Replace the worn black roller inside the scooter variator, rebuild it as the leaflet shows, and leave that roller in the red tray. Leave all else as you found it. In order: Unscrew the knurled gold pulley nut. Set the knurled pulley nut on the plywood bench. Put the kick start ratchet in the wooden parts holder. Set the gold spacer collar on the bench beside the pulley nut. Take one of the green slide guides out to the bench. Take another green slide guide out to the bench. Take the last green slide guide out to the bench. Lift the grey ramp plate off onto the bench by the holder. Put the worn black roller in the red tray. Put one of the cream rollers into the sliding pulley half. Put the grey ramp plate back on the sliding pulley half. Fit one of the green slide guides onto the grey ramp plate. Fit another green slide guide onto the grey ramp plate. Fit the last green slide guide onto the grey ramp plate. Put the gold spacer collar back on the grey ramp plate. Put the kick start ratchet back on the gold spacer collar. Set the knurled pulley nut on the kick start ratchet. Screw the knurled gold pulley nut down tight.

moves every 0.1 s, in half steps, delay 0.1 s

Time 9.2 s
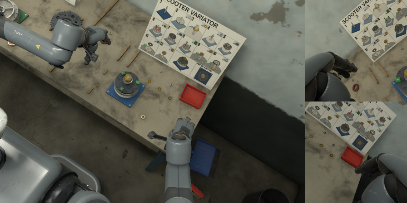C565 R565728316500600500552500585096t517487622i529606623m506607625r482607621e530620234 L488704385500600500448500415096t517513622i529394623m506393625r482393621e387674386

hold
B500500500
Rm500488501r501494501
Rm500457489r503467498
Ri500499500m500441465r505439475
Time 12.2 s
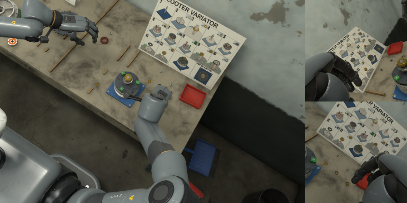C565 R544724348500600500553500585032t517513623i527580625m506544575r487540567e536624253 L476719406536593500409535476031t517477623i526430624m506429625r485429621e353672372

R475494538e518520522 L488516525505526488500
R475494538e518522524 L486518523505528488500
R477494536e518526524 L486520523505528488500
R477494536e520528522 L486518525505528488500
R477494534e520532522 L486516523505526488500
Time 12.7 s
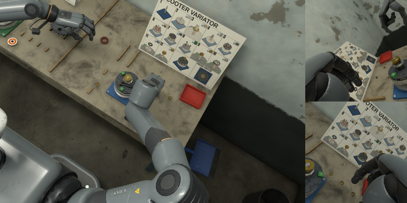C565 R537722358500600500552500585032t517513623i527580625m506544575r487540567e541629259 L473724413546589494411546501031t517477623i526430624m506429625r485429621e355681373

R479494532e520534520 L488514521505524488500
R482496527e519532518 L491514517503520490500
R486498519e515526511 L493510513502514494500
R493498511e509518507 L495508508502508498500
hold
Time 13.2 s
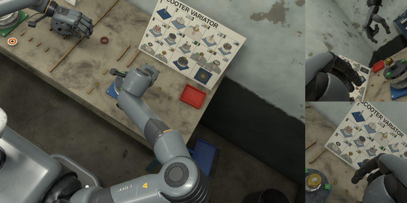C565 R532721366500600500552500585032t517513623i527580625m506544575r487540567e546637265 L470728418552584487418554520031t517477623i526430624m506429625r485429621e360692374

hold
L500498500500500500500
hold
L500500500
hold
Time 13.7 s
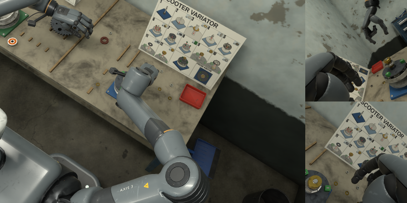C565 R532721366500600500552500585032t517513623i527580625m506544575r487540567e546638265 L470728419552584487418554521031t517477623i526430624m506429625r485429621e361693375

R502498498
R510496495500502500500
R519492489500502498500e499492486
R527490486502504498500e497488482
R535486483502506498500e498488476
R542484479502506498500e496488470
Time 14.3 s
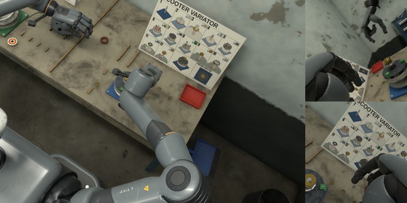C565 R536720365501600501554499584032t517513623i527580625m506544575r487540567e546637262 L470728419552584487418554521031t517477623i526430624m506429625r485429621e361693375

R546482474502506498500e497486464
R551480470504508500500e497486460
R553476466504510502500e496488454
R553478464506510502500e496492450
R551480462508510505500e496496448
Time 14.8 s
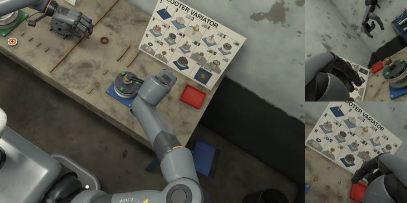C565 R549715357501600504560496580032t517513623i527580625m506544575r487540567e545634252 L470728419552584487418554521031t517477623i526430624m506429625r485429621e361693375

R547480460507510509500e497500444
R539484461509510511500e499508444
R531488462511508513500e500516444
R523494468513506517500e502522444
R512500473515504519500e506528448
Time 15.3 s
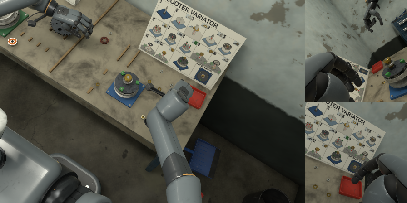C565 R560710347493599513567495574032t517513623i527580625m506544575r487540567e545635236 L470728419552584487418554521031t517477623i526430624m506429625r485429621e361693375

R508502479515504519500e510536453
R509502487515504517500e513546459
R515502493511506513500e519558467
R518504499507506509500e524566478
R513510509504502506500e529570492
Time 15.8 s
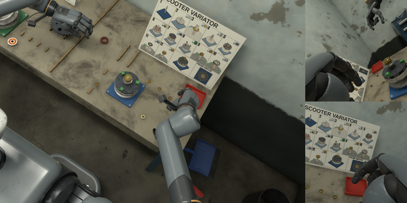C565 R563710343478594527571496570032t517513623i527580625m506544575r487540567e548647224 L470728419552584487418554521031t517477623i526430624m506429625r485429621e361693375

R500516520502498504500e532574507
R485520531500496502500e530572521
R473520540498494502500e529566534
R462520547496490500500e528556548
R452518550494486498500e528550556
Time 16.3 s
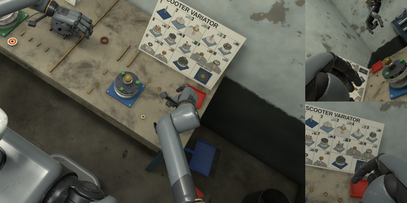C565 R561714349474593527570499572032t517513623i527580625m506544575r487540567e556666227 L470728419552584487418554521031t517477623i526430624m506429625r485429621e361693375

R444516552493482493500e523542566
R438516551491480491500e520532572
R434512551491480489500e516522576
R432506547491480487500e510512573
R435504541491480485500e506506573
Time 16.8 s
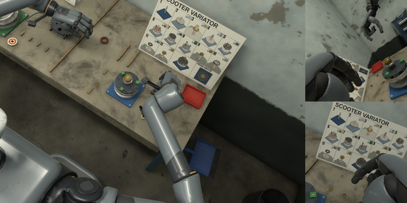C565 R546719363476596516557501582032t517513623i527580625m506544575r487540567e562676245 L470728419552584487418554521031t517477623i526430624m506429625r485429621e361693375

R437502535491482485500e503498568
R441502529491484483500e499494564 Le500504500
R450500526493484483500e497490558
R456500523495484484500e496490550
R463500517495488486500e494490544
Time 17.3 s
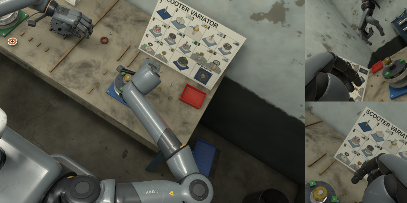C565 R530720372489599504542501591032t517513623i527580625m506544575r487540567e563676264 L470728419552584487418554521031t517477623i526430624m506429625r485429621e361693375

R469498512495490488500e495490536
R477498508497492490500e496490526
R483500507498494494500e497494518
R492500503e499496510
R496500500
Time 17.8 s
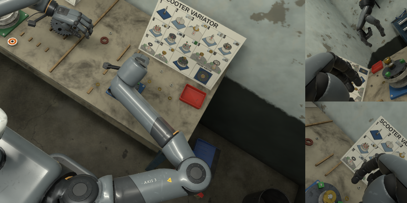C565 R523720375499600500534500594032t517513623i527580625m506544575r487540567e561673273 L470728419552584487418554521031t517477623i526430624m506429625r485429621e361693375

R500500498500500500500
hold
hold
R498506504500502500500 Le498508500
R498514506500504500500
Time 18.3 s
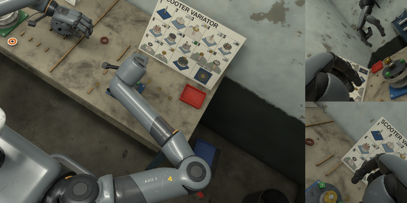C565 R523720375500600500534500594032t517513623i527580625m506544575r487540567e561673273 L470728419552584487418554521031t517477623i526430624m506429625r485429621e361692374

R497524508500506500500
R495532512500508500500
R493542513500510500500
R495544516500512500500
R497546514500512498500
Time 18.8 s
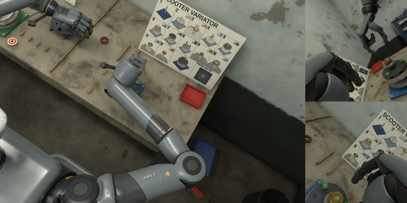C565 R521728378500600500541501591032t517513623i527580625m506544575r487540567e560678277 L470728419552584487418554521031t517477623i526430624m506429625r485429621e361693374

R497548510500508498500
R498544506502504500500
R498538502
R500528500
R500518500
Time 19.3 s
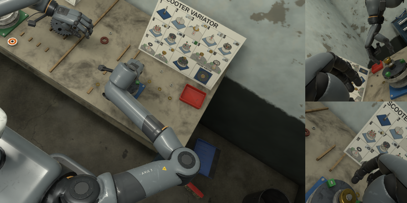C565 R521740380500600500545500589032t517513623i527580625m506544575r487540567e558685281 L470728419552584487418554521031t517477623i526430624m506429625r485429621e361693374

R500512500
hold
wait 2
Rt500506500i500495500
hold
Ri500495500
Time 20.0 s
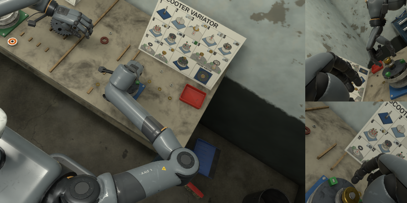C565 R521742380500600500545500589031t517514623i526579625m506544575r487540567e558687280 L470728419552584487418554521031t517477623i526430624m506429625r485429621e361693374

Rt500504500i500494500
Rt500503500i500494500
Rt500503500i500494500
Rt500504500i500494500
Rt500504500i500494500
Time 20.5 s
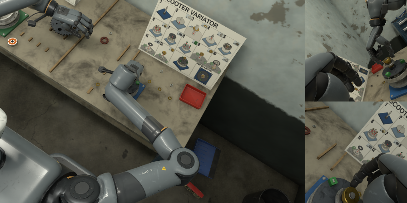C565 R521742380500600500545500589020t517521624i526570625m506544575r487540567e558687280 L470728419552584487418554521031t517477623i526430624m506429625r485429621e361693374

Rt500504500i500498500
Rt500501500i500497499
Rt500504499i499493498m500500499r500500499
Rt500508498i499489497m500500497r500500497
Rt501510498i499487497
Rm500500497r500500497
Rt501510498m500500497r500500497
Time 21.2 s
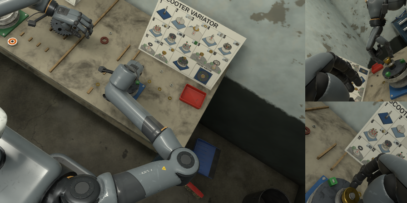C565 R521742381500600500545500589015t517524623i525566625m506544572r487540564e558687281 L470728419552584487418554521031t517477623i526430624m506429625r485429621e361693374

Rm500500497r500500497
Rm500500497r500500497
hold
Rm500500497r500500497
hold
hold
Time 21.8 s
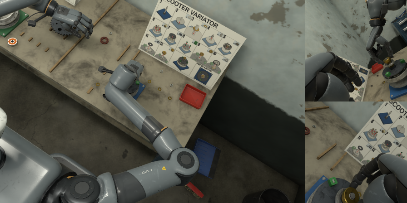C565 R521742381500600500545500589015t516524623i525566625m506544568r487540560e558687281 L470728419552584487418554521031t517477623i526430624m506429625r485429621e361693374

Rm500500497r500501498
hold
hold
Rm500501499r500502499
hold
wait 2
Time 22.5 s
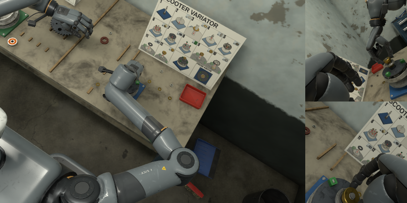C565 R521742381500600500545500589015t516524623i525566625m506545563r486543556e558687280 L470728419552584487418554521031t517477623i526430624m506429625r485429621e361693374

R500498500
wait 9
R500500500500494500500
R500500498500480500500
R500498498500472500500
R500500498500470500500
R500500498500468500500
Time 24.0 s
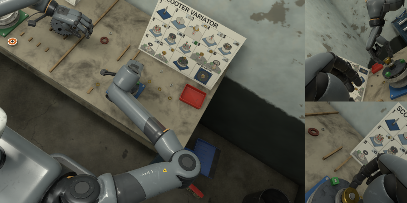C565 R521742381500600500532500595015t517524623i525566625m506545563r486543556e559686279 L470728419552584487418554521031t517477623i526430624m506429625r485429621e361693374

R500498498500468500500
R500498498498468500500
R500500498498468500500
R500500498500468502500
R500498498500470502500
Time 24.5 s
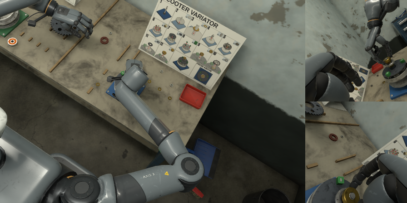C565 R521742381500600500503500600015t516524623i525567626m506545563r486543556e560683276 L470728419552584487418554521031t517477623i526430624m506429625r485429621e361693374

R500498498500470500500
R500500498500468500500
R500500498500468500500
R500498498500468500500
R500498498500468500500
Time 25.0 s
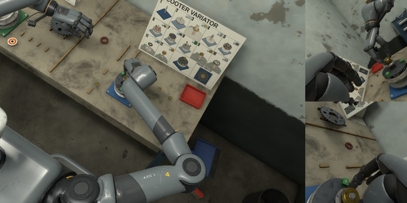C565 R521742381500600500474500597015t516524623i525567626m506545563r486543556e560680275 L470728419552584487418554521031t517477623i526430624m506429625r485429621e361693374

R500498498498470500500
R500498498498470500500
R500498498500468500500
R500498498500476500500
R500498498500488500500
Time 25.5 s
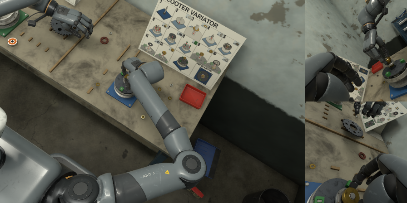C565 R521741382500600500448500585015t516524623i525567626m506545563r486543556e560678277 L470728419552584487418554521031t517477623i526430624m506429625r485429621e361693374

hold
hold
R500498498498496500500
R500500498498478500500
R500500500500458500500
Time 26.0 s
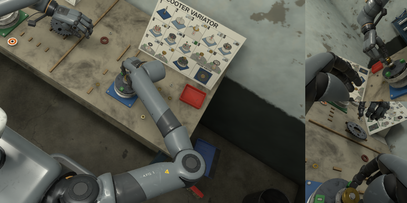C565 R521741382500600500443500582015t516524623i525567626m506545563r486543556e560678278 L470728419552584487418554521031t517477623i526430624m506429625r485429621e361693374

R500498500500448500500
R500498498500444500500
R498500498498440500500
R498498500498434500500
R498498500500432500500
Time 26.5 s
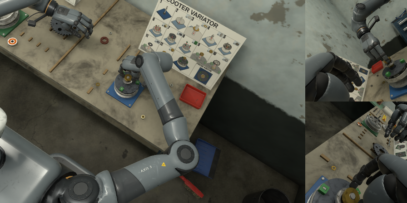C565 R520741382500600500410500544015t516524623i525567626m506545563r486543556e556682286 L470728419552584487418554521031t517477623i526430624m506429625r485429621e361693374

R498498500500432500500
R498498498500432498500
R498498498500432498500
R498498498500432498500
R498500498498430500500
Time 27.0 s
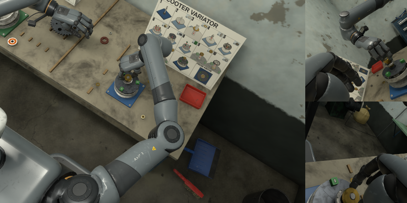C565 R519741382500600501402500481015t516524623i525566626m506545563r486543556e547685301 L470728419552584487418554521031t517477623i526430624m506429625r485429621e361693374

R498498498498428498500
R498498498500432498500
R498500498500438498500
R498498498500444498500
R500498498500446500500
